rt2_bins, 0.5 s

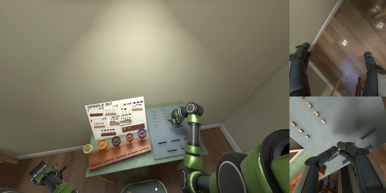R 476 -289 948, -1 0 -100, -54 -84 0, 0, tips 0 -9 146, 12 7 146, -12 9 147. L 322 558 741, 30 29 -91, -71 -57 -42, 126, tips 0 75 145, 12 -74 147, -12 -74 147. Base. Head -9 49. Camera 110 -11 1716, 65 -10 -75, -15 -99 0

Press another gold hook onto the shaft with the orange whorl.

0 124 193 161 127 128 135 255 128 128 128 128 128 128 128 128 128 128 128 128 128 128 128 0 128 128 128 128 128 128 128 128 128 128 128 128 128 128
